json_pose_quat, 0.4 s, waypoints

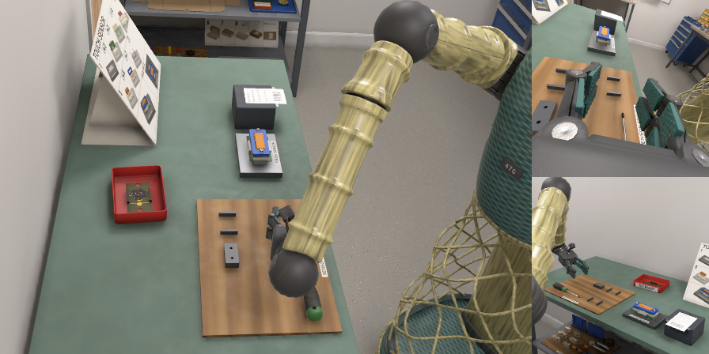R 714 -95 132, -50 -79 -35, -85 53 0, 61. Base. Camera 1318 714 1066, -42 -65 -63, -88 47 10
{"arm": {"position": [0.714, -0.095, 0.132], "rotation": [0.497, 0.396, -0.721, 0.276], "gripper": 0.061}, "base": [0.000, 0.000, 0.000]}

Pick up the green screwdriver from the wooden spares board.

{"base": [0.000, 0.000, 0.156]}
